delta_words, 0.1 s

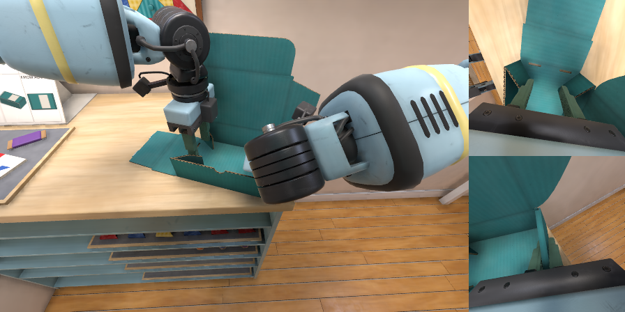R 96 302 272, 21 72 66, 96 -1 -29, 9. L -79 280 309, 0 100 0, 30 0 96, 52. Base. Head -3 46. Camera 1180, 0 72 70, 100 0 0

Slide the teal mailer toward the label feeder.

R right 1 down 1 away 2 tipaway 1 close 9 L right 1 up 1 tipaway 0 open 1 B500500500
